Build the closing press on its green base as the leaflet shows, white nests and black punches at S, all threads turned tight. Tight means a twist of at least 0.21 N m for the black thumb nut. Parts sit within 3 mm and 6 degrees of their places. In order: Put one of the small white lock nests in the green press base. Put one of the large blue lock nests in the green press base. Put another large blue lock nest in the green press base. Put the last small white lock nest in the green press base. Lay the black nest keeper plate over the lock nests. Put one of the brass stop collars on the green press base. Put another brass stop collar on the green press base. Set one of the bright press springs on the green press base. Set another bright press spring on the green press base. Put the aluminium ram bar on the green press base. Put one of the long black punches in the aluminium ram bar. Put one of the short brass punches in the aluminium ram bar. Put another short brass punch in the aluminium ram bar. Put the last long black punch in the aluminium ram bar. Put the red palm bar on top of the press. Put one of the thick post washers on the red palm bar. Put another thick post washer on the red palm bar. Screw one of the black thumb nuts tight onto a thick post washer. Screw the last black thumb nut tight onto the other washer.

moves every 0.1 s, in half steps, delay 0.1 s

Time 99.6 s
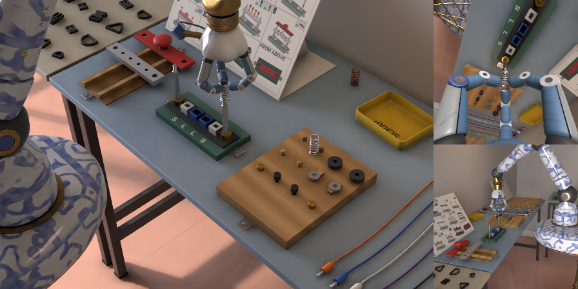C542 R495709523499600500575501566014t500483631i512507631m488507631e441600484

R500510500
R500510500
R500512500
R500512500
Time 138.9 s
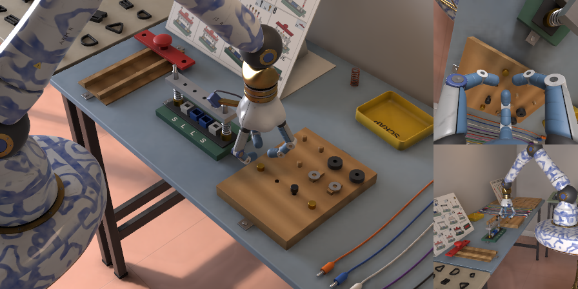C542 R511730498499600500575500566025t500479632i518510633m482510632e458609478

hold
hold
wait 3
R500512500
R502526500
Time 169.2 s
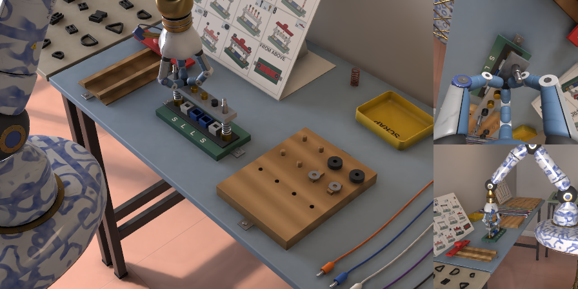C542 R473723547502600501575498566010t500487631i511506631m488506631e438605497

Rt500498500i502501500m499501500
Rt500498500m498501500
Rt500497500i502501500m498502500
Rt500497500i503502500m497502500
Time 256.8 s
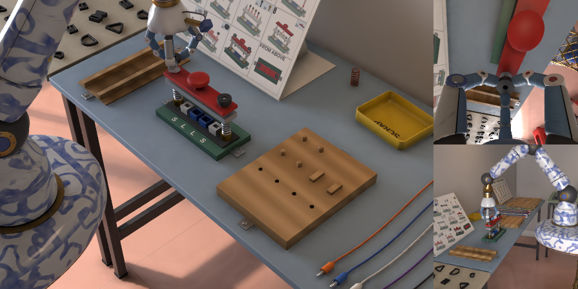C542 R467714553501600499413500451022t500480631i517509631m484508631e449606487

R500512500
R500510500
R500510500
R500510500
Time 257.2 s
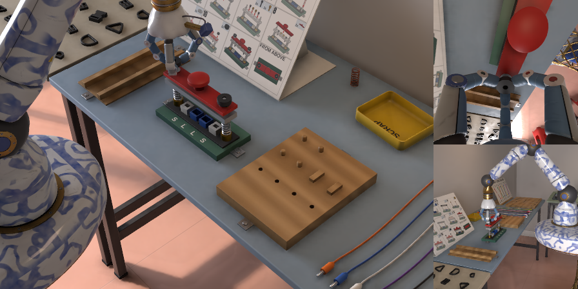C542 R467716553501600499413500451022t500480631i517509631m484508631e450607488

R500508500
R500500500
hold
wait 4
R500500502500542500500
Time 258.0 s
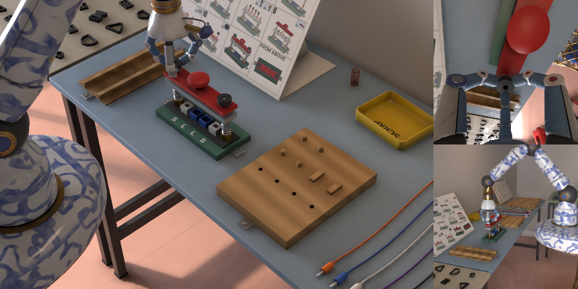C542 R467717553501600499413500451022t500480631i517509631m484508631e450607488

R500500502502586500500t500509495m513493492
R500498502502604500500
R500498500500604500500t500508496i487493491m512494494
R500500500500604500500
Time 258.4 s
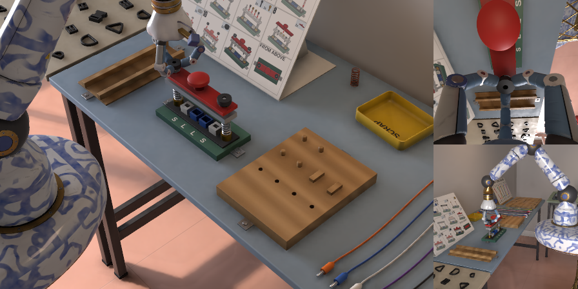C542 R467717553500600500400500507022t500480631i518508631m484509631e446606491

R500500500500606498500m511494494
R500500500502606498500i488494492
R498500500502606500500
R498500500502604500500t500508496m510494494
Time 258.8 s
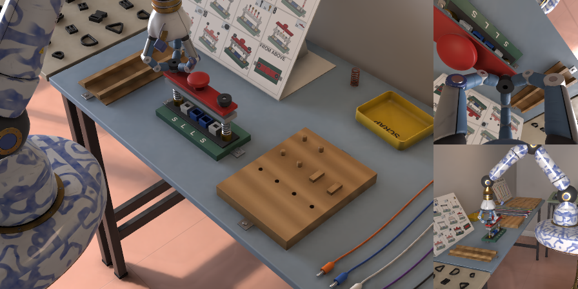C542 R468717554501600499427501568023t500479632i517508631m484509632e442605494

R498500500500604500500i489494493
R496500500500604500500t500507496
R496500500500606500500
R496500500502606500500
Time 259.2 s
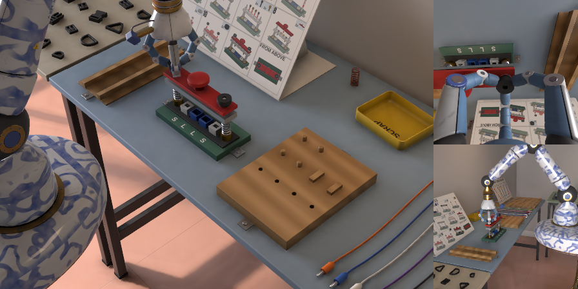C542 R468717553501600499504501600023t500479632i517509631m483508632e436604497

R496500500502604500500
R496500502502604500500
R496500502500606500500
R496500502500604500500
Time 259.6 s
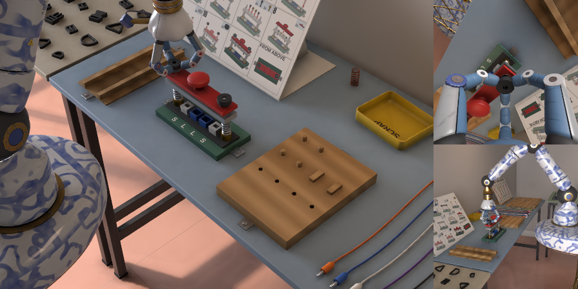C542 R468717553501600499566500575023t500479631i517509631m483508632e433604499

R496500504502604498500
R494500504502606498500
R494500504502606500500
R496500504500604500500
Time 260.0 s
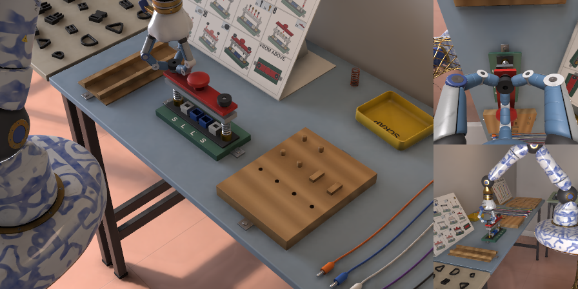C542 R468717553501600499600499498023t500480631i517509631m483509632e427604503

R496500504500604500500
R496500504502604498500
R498500506502604498500
R498500506500604500500
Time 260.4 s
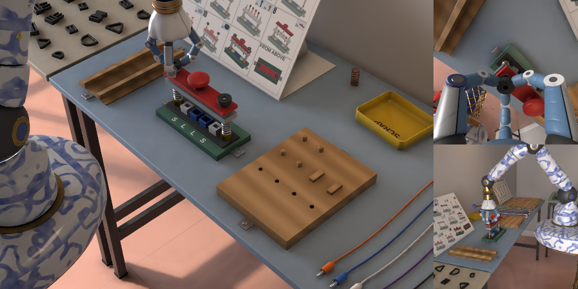C542 R468717553501600499577499437023t500480631i517510631m483509632e424604505

R498500506500598500500
R498500504500562498500
R498500504500524498500t500505497i490492493m511493493
hold
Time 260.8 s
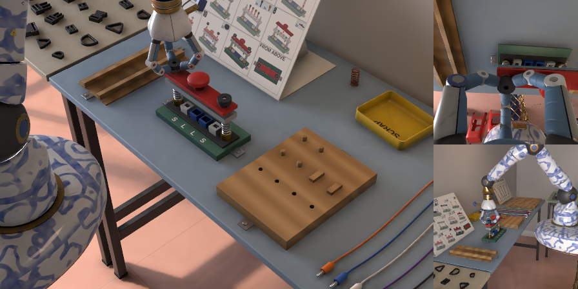C542 R467717553501600499522499403023t500481631i518510632m484509632e419606508

hold
R500500500500500500500
hold
R500500502
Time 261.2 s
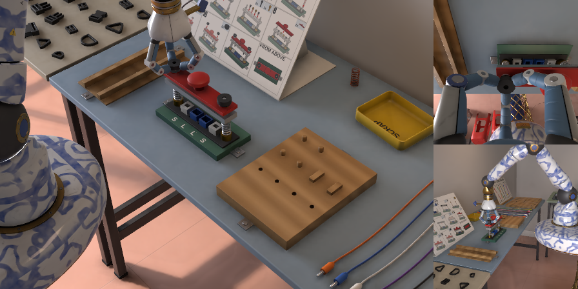C542 R467717553501600499521499402023t500480631i518509632m484509632e419606508

hold
R500500500500500500500
hold
Ri488494492m509494494
hold
Rt500506497i488495493
R500500502500498500500t500503499i494497497m504497498
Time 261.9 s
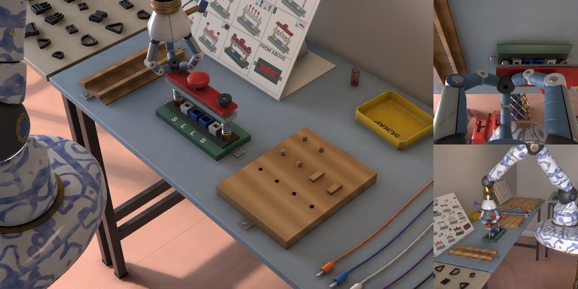C542 R467717553501600499520499402023t500480631i518509631m484509632e419605508

R500500506500496500500t500499500i500499500m501500500
R500500506500494500500i501500500m499500500
Rt500498500i502500500m499500500
R500500504500470500500t500497500m499500500
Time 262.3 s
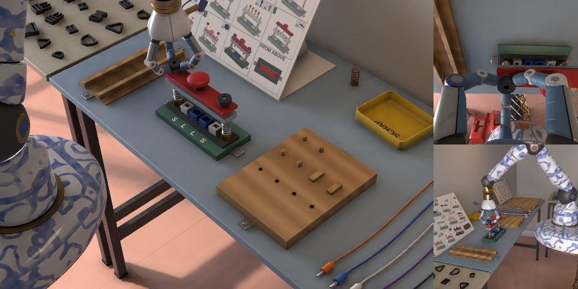C542 R467717553501600499523499403027t500479631i520510632m482510633e419606508

R500500502500430500500t500498500m500500499
R500500500498402500500i501499499m500500499
R500500498498394500500i500499499
R502500500498394502500m501500499
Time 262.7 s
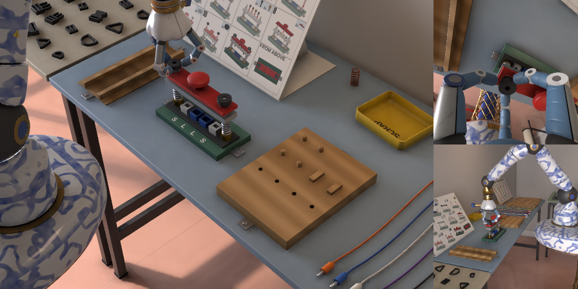C542 R467717553501600499569498428030t500477631i521510632m480510632e422605507

R502500500500392502500
R502500500500392500500i499500500m502500499
R500498500500392500500m503501499
R500500500498394500500m504501499
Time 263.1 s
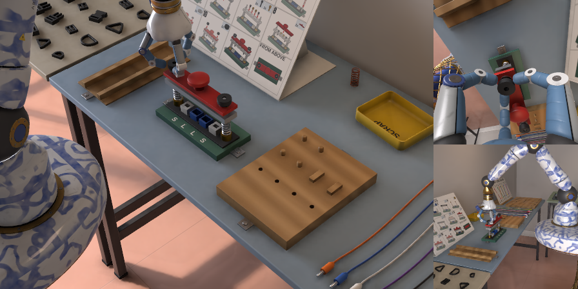C542 R467717553501600499600499507030t500477631i521510632m479510632e428604502

R502500502498394500500
R500500502498394502500m504501498
R500500500498392502500m504500498
R500500500498392500500
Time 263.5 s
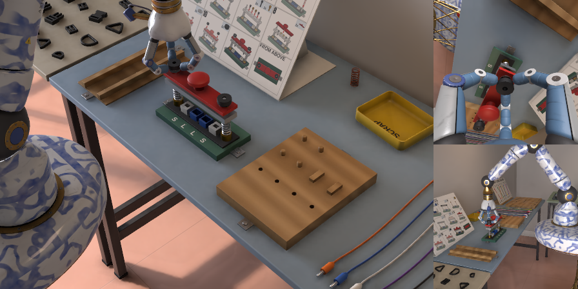C542 R467717553501600499573500568029t500477631i520510631m481511632e432604500

R498500500498392500500
R498500500498394502500
R500500500498394502500
R500500500500394500500m502499500
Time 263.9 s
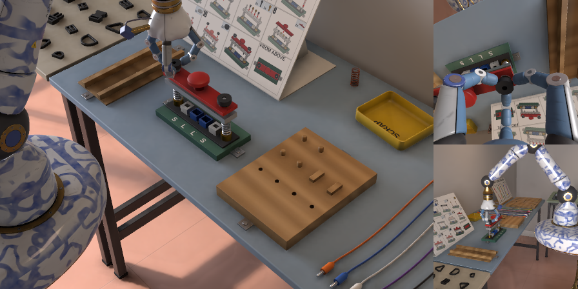C542 R467717553501600499503501600029t500476631i520510631m482511631e436604497

R498500500500394500500
R498500500498392500500m501499500
R500500500498392500500m500499500
R500500500498394502500
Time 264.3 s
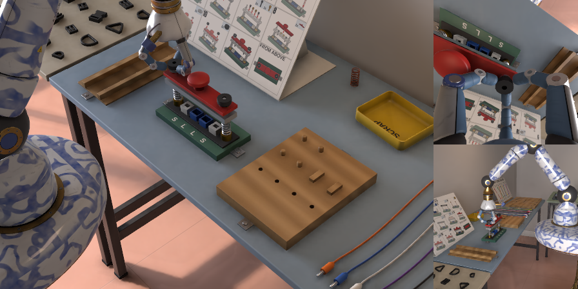C542 R467717553501600499431501572028t500476632i520510631m483511631e441605494

R500500498498394502500t500501499
R500500500500394500500m500499500
R500500500500392500500m499500500
R500500500498392500500
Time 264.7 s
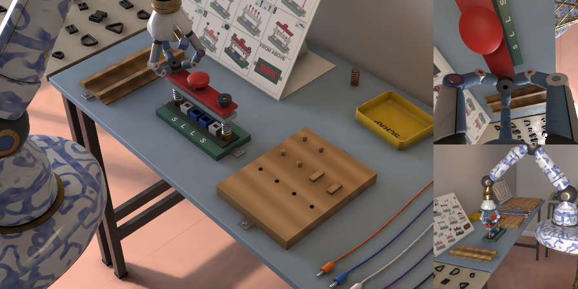C542 R467717554501600499400501493028t500477631i520510632m483510631e448606490

R500500500498394500500
R500500500498394502500
R500500498498394502500t500500502i500501501m499501501
R502500500500422500500t500504502m502499501
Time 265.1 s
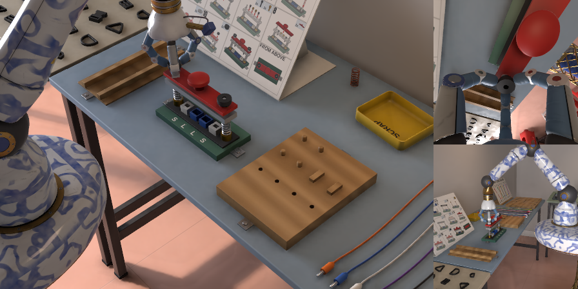C542 R467717553501600499434499425029t500477631i521511632m482510632e453609487

R500500500500464500500
Rt500504498i493497497m506497497
R500500500500502500500t500510493i484491489m515492489
R500500498502530500500i483490488m515492488
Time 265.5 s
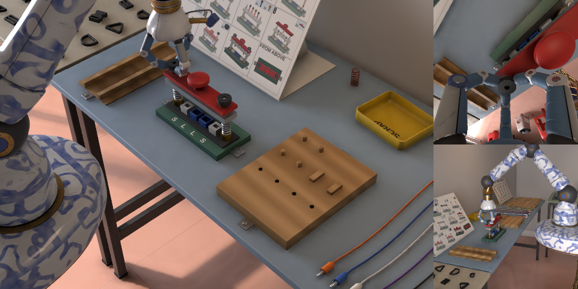C542 R467717553501600499447499415023t500481631i519511632m484509631e455610486

R500498500502572500500t500508495i486492491m513493491
R500496500502600500500t500506496i488494493m511495493
R500496500502608500500t500507495i487494492m512494492
R500496500500606500500t500508495i486493491
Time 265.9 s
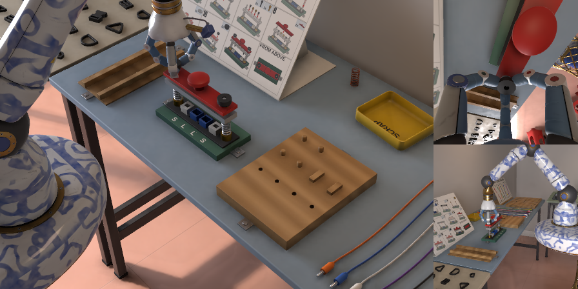C542 R467717554501600500407500463022t500481631i519510631m484508631e450607489

R500498498500606500500t500509494i485493490m513494491
R498496498500606498500t500508495i486493491m512494492
R498496498502608498500i487494492
R498496500502608500500
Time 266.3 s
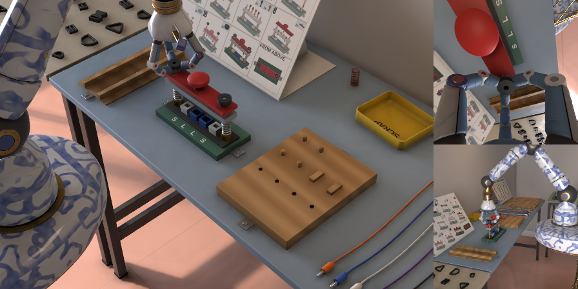C542 R468717554501600499404501529022t500481631i518509631m484507631e446606491

R498496500502608500500t500508496i488495493m511495493
R496498500500606500500t500507496
R496496500500606500500m511496493
R496496500500606500500
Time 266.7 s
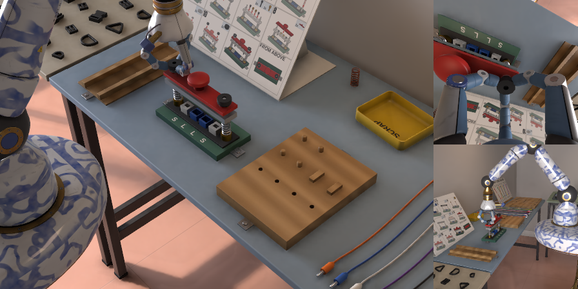C542 R468717553500600499462501593022t500480631i518509631m484507631e440605495

R496496500502608498500i490495494m511496493
R496496502502608498500
R494498502502608498500t500507496
R494498502500606500500m511496493
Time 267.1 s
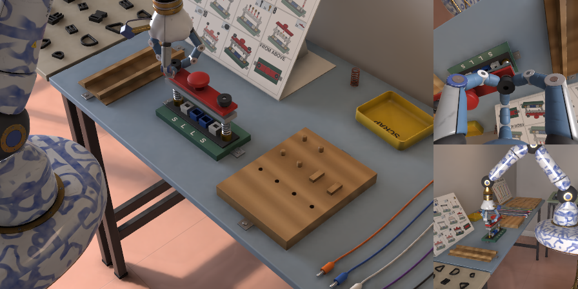C542 R468717553501600499540500592023t500480631i518509631m483507631e435604498

R496496504500606500500
R496498504502606500500
R496498504502606498500
R496496506500606498500
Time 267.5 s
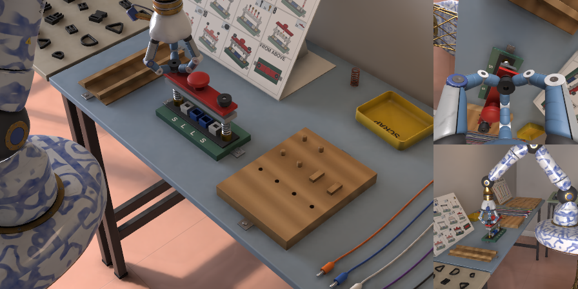C542 R468717553500600499588500547023t500481631i518510631m483508631e432604500

R496498506500608500500
R498498506502608500500
R498496506502606498500
R498496504500606498500
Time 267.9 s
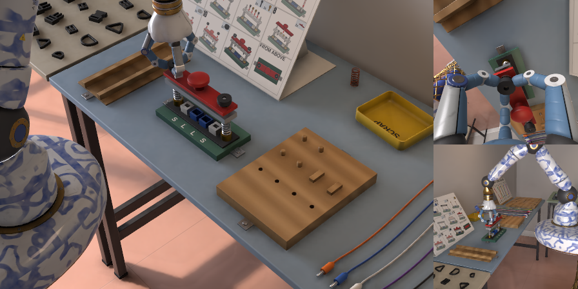C542 R467717553500600499592499461023t500481631i517511632m483508632e426604504

R500498504500606498500
R500498504502606498500t500505497i491493494
R500498504502606500500t500504497m511495493
R500498504500580500500
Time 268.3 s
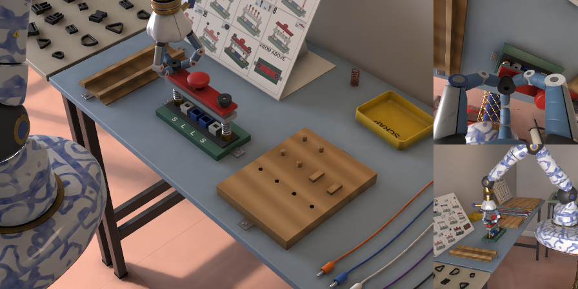C542 R467717553501600500538500408023t500481631i518510632m484509632e421605507

R500498504500538500500i491494494m510495493
hold
hold
R500500500500500500500
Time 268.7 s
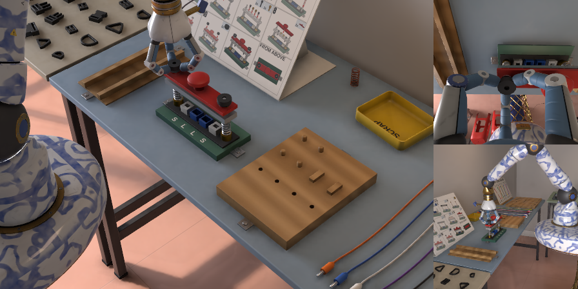C542 R467717553501600500521499402023t500481631i519510632m484509631e420606508

Ri490494493
hold
hold
R500500500500500500500i490495494
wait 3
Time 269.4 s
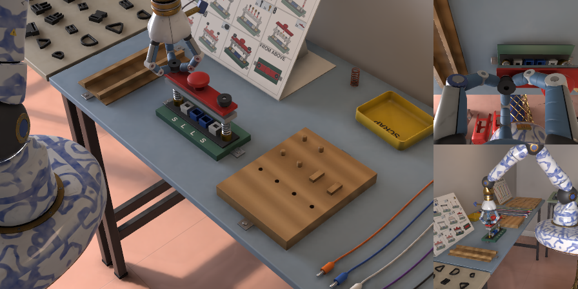C542 R467718553501600500521500402023t500481631i519510631m484508631e420606508

R500498502500498500500t500504498i491495495m508495495
R502496504498496500500t500502499i496498498m504498498
R502496504498494500500t500499500i500499500m501500500
R500496504500488500500i501500500m500501500
R500498502500454500500t500498500i501500500m499500499
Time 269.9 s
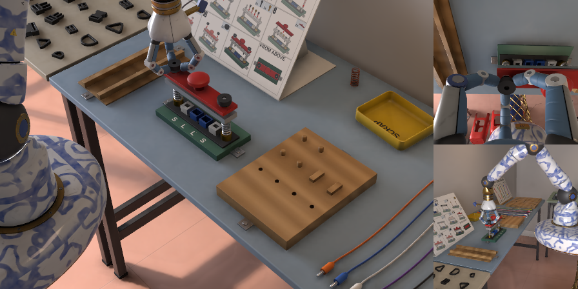C542 R467717553501600499524499403025t500480631i519511632m483509632e420606508

R500500502500416500500t500498500i501500499m499500499
R500500500498396500500
R500498500498394500500
R502498500498394500500m502501499
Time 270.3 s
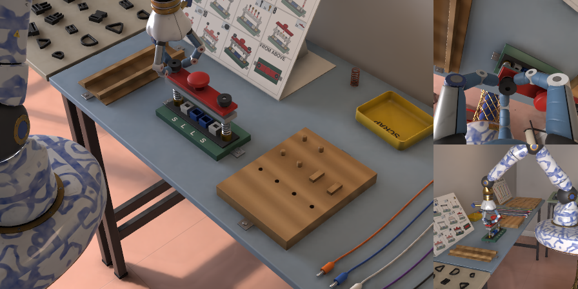C542 R467717553501600499574499433029t500478631i521511632m480510632e424604505

R502500500498392502500i499499500m502501498
R502500500498392502500m503501498
R502500500500392502500m504501498
R500500500500394500500
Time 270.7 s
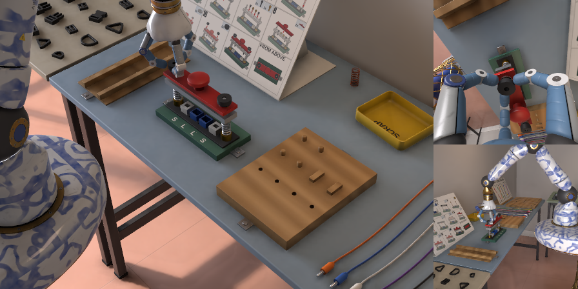C542 R467717553501600499600499496029t500478631i520511631m479510631e428604503

R500500502500394500500m505501499
R500500502498394500500
R500500500498392502500m504499499
R498500500498392502500
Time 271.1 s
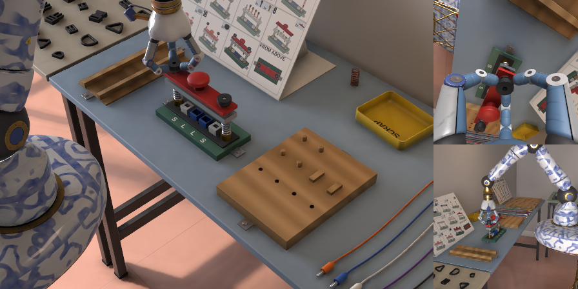C542 R467717553501600499567500574028t500478631i520510631m482511631e434604499

R500500500498394500500
R500500500498392500500
R500500500498392500500
R500500500498394500500m502499498
